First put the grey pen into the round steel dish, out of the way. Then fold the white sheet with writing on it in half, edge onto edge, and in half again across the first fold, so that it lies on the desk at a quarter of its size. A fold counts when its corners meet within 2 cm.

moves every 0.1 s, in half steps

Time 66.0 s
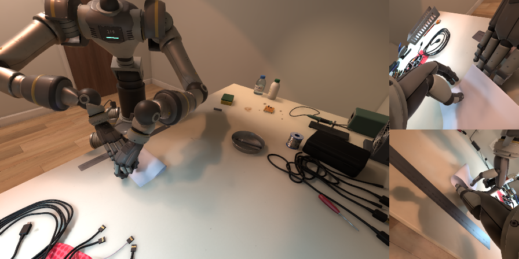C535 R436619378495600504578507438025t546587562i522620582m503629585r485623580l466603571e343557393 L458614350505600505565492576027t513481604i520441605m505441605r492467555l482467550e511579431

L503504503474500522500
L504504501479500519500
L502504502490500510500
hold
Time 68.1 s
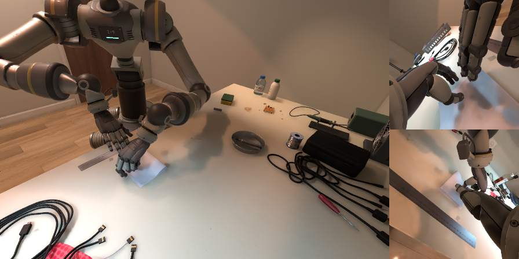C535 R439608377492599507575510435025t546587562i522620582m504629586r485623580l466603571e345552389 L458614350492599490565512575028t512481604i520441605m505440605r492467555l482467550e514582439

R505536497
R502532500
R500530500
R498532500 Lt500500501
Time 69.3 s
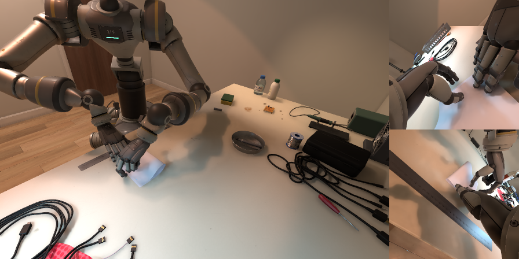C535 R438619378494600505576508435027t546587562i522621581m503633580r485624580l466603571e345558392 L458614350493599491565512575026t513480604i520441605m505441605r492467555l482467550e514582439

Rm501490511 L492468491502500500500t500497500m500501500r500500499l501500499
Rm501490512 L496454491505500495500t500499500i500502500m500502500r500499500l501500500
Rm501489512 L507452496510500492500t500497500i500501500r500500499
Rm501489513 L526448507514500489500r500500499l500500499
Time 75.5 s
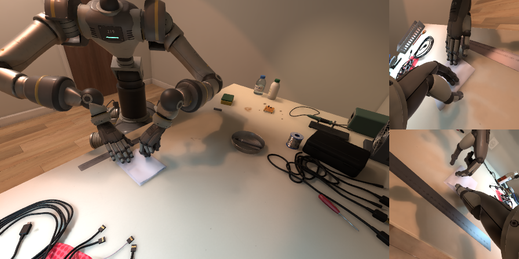C535 R438618378495600504576506435025t546587562i522620582m504629586r485623580l466603571e344558393 L472612371511599508579486559022t513478604i520443605m505443606r492466556l482467550e527573446

L508518509
L508516507
L504512501i500502500
Rm499487512 L509490496
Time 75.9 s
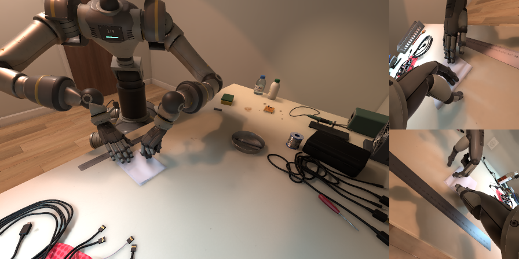C535 R438618378495600504576506435025t546587562i522620582m504629586r485623580l466603571e344558393 L473614372511599507579487559023t513478604i520442605m505443606r492466556l482467550e527573448

L516470486
L525470466m500501499
L530488459
L522514471
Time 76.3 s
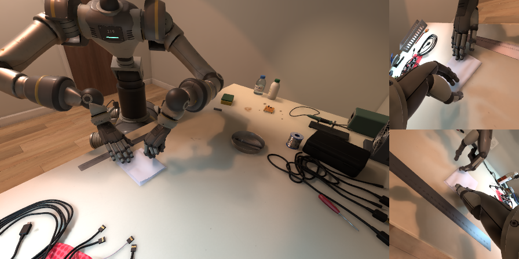C535 R438618378495600504576506435025t546587562i522620582m504629586r485623580l466603571e344558393 L478609367511599508579486559022t513478604i520444605m505444605r492466556l482467550e528571444

L510530492
L505528503
L506518507
L508516507
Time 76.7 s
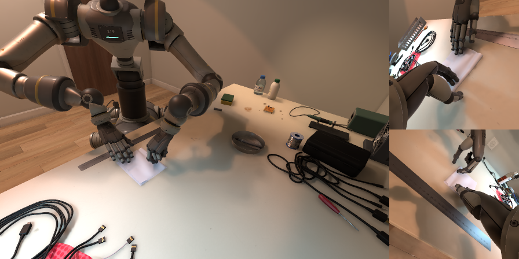C535 R438618378495600504576506435025t546587562i522620582m504629586r485623580l466603571e344558393 L480614366511599508579487559022t513478604i520443606m505444605r492466556l482467550e527572445

L507510503
L509490496
L516470486
L524468466m500500501
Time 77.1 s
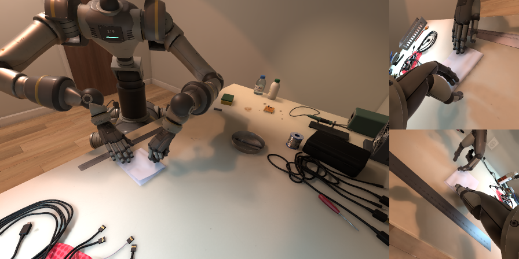C535 R438618378495600504576506435025t546587562i522620582m503629586r485623580l466603571e344558393 L482611365511599508579486559022t513478604i520443606m505443605r492466556l482467550e528571444

L528488459
L519516473
L509532492
Rm500487511 L505528505
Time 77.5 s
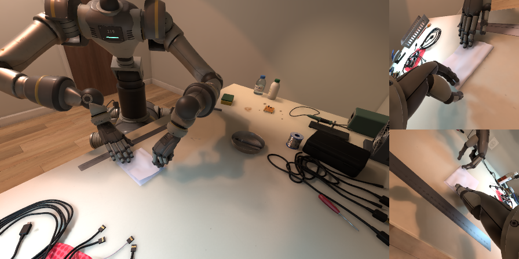C535 R438618378495600504576506435025t546587562i522620582m503629586r485623580l466603571e344558393 L486612360511599508579486559022t513478604i520444606m505443606r492466556l482467550e526571441

L508518507
L507514505
L505516503
L503516503
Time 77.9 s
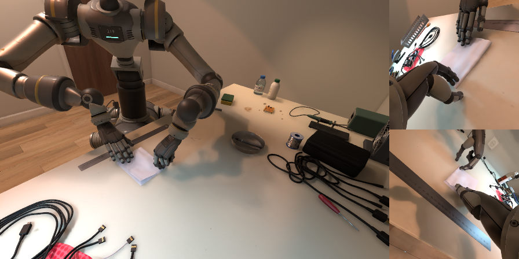C535 R438619378495600504576507435025t546587562i522620582m504629585r485623580l466603571e345558393 L486614361511599507580487559022t513478604i520443606m505443606r492466556l482467550e527571442

Lm500500499
L505514503
Rm500487512
Rm500487513
R498510500 L505510503
R505498493 L505498503
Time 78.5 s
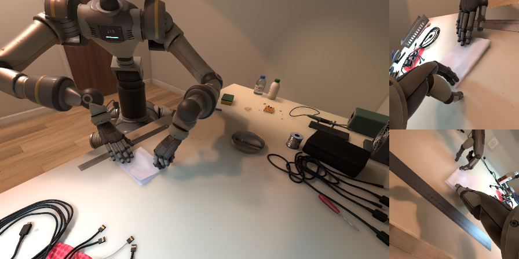C535 R438618378495600504576506435025t546587562i522620582m504629585r485623580l466603571e345558393 L486614361510599507579487559022t513478604i520443605m505443605r492466556l482467550e527571443

R510486488 L505484503502500500500t500503500i499499499m500497500
R507474492 L505462503493498508500t500506500i499496499m500494500
R500464500m500494505 L508446510487498515500t500509500i500491500m500491501
R493454508m500499500 L520438528486498519500t500511500i500489500m500490500
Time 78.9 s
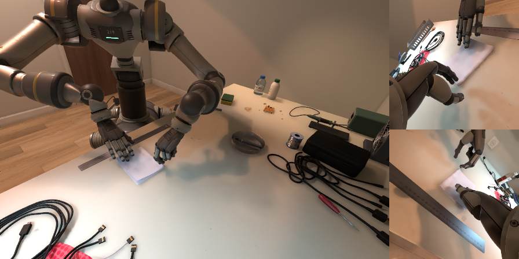C535 R439613377493600506576509435019t546587562i522620582m504617597r485623580l466603571e346555390 L487607362505600503579494560032t512483604i519439605m505438605r492466556l482467550e530569446

R483454514m500508493 L531440542486496519500m500492500e549462567
R465456530m500509492 L535458548486496519500i500495500
R452462543m500508492 L531476542488498519500
R450472543m500506494 L518492525492498512500
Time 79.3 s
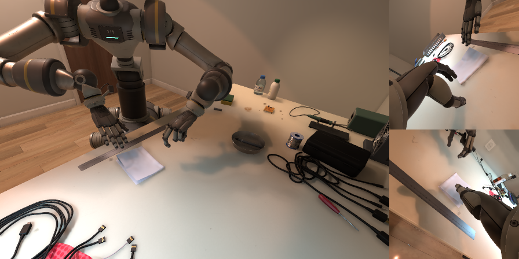C535 R433603382493600506575510435023t546587562i522620582m504625590r485623580l466603571e339550391 L494597371491599492578512562048t512491604i520430605m505430605r492466556l482467550e539562461

R460484533 L506500507
R479494517m500502498
hold
R500502502m500500499
